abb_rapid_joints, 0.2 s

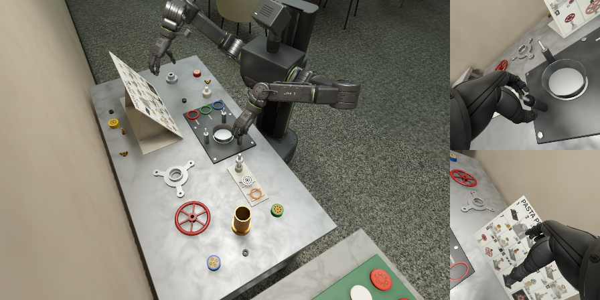R joints 148 43 -115 88 -75 81 -140, 523 -221 285, 0 0 -100, 100 0 0, 81, tips 13 -10 103, 18 89 104, 3 89 105, -11 90 102, -24 88 86. L joints 137 47 -119 127 83 -65 74, 460 134 89, 0 0 -100, -99 11 0, 38, tips 13 -14 104, 20 -65 105, 5 -64 105, -9 -35 53, -18 -32 48. Torso joints 433. Base. Camera 1050 546 916, -46 -39 -80, -65 76 0
T_ROB_R: MoveAbsJ [147.6,42.9,-114.6,87.9,-74.5,80.6,-139.5], vmax, fine, tool0;
T_ROB_R: g_MoveTo 80.6;
T_ROB_R: Set_thumb [12.5,-10.3,103.3];
T_ROB_R: Set_index [17.8,89.0,104.3];
T_ROB_R: Set_middle [3.3,89.5,105.3];
T_ROB_R: Set_ring [-10.6,89.9,102.2];
T_ROB_R: Set_little [-23.7,87.8,85.8];
T_ROB_L: MoveAbsJ [136.7,47.3,-119.1,127.2,82.6,-64.7,74.3], vmax, fine, tool0;
T_ROB_L: g_MoveTo 38.2;
T_ROB_L: Set_thumb [12.7,-14.0,104.2];
T_ROB_L: Set_index [19.8,-65.2,104.9];
T_ROB_L: Set_middle [4.8,-64.5,104.6];
T_ROB_L: Set_ring [-8.7,-34.6,53.2];
T_ROB_L: Set_little [-17.8,-32.2,48.3];
Set_torso [432.8];
Set_base [0.0,0.0,0.0];

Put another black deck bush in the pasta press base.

T_ROB_L: MoveAbsJ [138.3,47.1,-117.5,125.4,86.1,-66.1,71.8], vmax, fine, tool0;
T_ROB_L: g_MoveTo 39.6;
T_ROB_L: Set_thumb [12.5,-13.7,104.2];
T_ROB_L: Set_index [19.3,-64.5,105.3];
T_ROB_L: Set_middle [5.8,-65.5,104.6];
T_ROB_L: Set_ring [-8.8,-34.5,54.0];
T_ROB_L: Set_little [-17.5,-32.2,48.8];
